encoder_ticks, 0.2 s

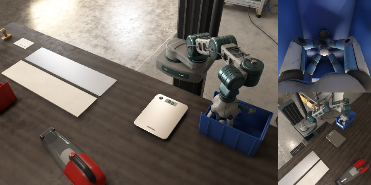R joints -69 23 52 38 84 93 7, 476 434 33, -3 4 -100, 71 -71 -5, 44, tips 0 -32 157, 31 0 157, 0 31 157, -31 0 157. Torso joints 590. Camera 1167 551 883, -55 -44 -71, -57 82 -6
1266,2308,2635,2480,3005,3105,2126,44,0,-32,157,31,0,157,0,31,157,-31,0,157,590

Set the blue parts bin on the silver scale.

1271,2302,2629,2486,2998,3105,2131,47,0,-33,157,33,0,157,0,33,158,-33,0,158,590
